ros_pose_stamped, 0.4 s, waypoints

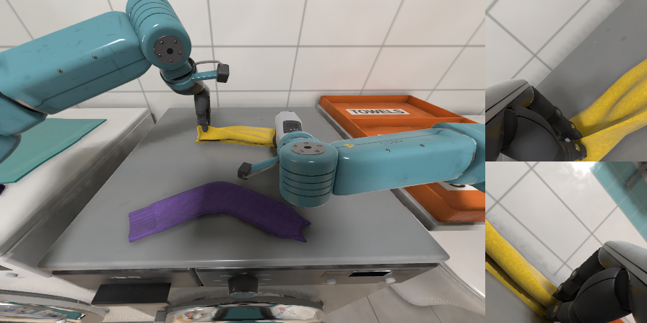R 640 -96 28, 63 -9 -77, 76 -11 64, 0, tips 16 36 126, 21 52 126, 8 51 126. L 678 101 54, 0 0 -100, -100 -1 0, 0, tips 18 -36 125, 22 -50 126, 3 -45 124. Base. Head 0 40. Camera 283 0 257, 76 0 -65, 0 -100 0
right_pose: {position: {x: 0.6396, y: -0.0965, z: 0.0285}, orientation: {x: 0.711, y: 0.615, z: 0.222, w: 0.257}}
right_gripper: {position: 0.0000}
right_thumb: {thumb_x: 0.0157, thumb_y: 0.0364, thumb_z: 0.1258}
right_index: {index_x: 0.0206, index_y: 0.0517, index_z: 0.1260}
right_middle: {middle_x: 0.0084, middle_y: 0.0509, middle_z: 0.1264}
left_pose: {position: {x: 0.6781, y: 0.1014, z: 0.0539}, orientation: {x: -0.711, y: 0.703, z: -0.001, w: 0.000}}
left_gripper: {position: 0.0000}
left_thumb: {thumb_x: 0.0178, thumb_y: -0.0357, thumb_z: 0.1248}
left_index: {index_x: 0.0217, index_y: -0.0504, index_z: 0.1257}
left_middle: {middle_x: 0.0034, middle_y: -0.0453, middle_z: 0.1237}
base: {forward: 0.0000, left: 0.0000, turn_left: 0.000}
head: {pan: 0.000, tilt: 0.701}

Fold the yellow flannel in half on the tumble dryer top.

right_pose: {position: {x: 0.6399, y: -0.0965, z: 0.0318}, orientation: {x: 0.710, y: 0.620, z: 0.219, w: 0.252}}
right_thumb: {thumb_x: 0.0196, thumb_y: 0.0751, thumb_z: 0.1069}
right_index: {index_x: 0.0181, index_y: 0.0255, index_z: 0.1133}
right_middle: {middle_x: 0.0047, middle_y: 0.0370, middle_z: 0.1186}
left_pose: {position: {x: 0.6763, y: 0.1020, z: 0.0584}, orientation: {x: -0.714, y: 0.700, z: -0.005, w: 0.005}}
left_gripper: {position: 0.0003}
left_thumb: {thumb_x: 0.0200, thumb_y: -0.0715, thumb_z: 0.1074}
left_index: {index_x: 0.0178, index_y: -0.0259, index_z: 0.1129}
left_middle: {middle_x: 0.0053, middle_y: -0.0377, middle_z: 0.1190}
base: {forward: 0.0000, left: 0.0001, turn_left: 0.000}
head: {pan: 0.002, tilt: 0.701}
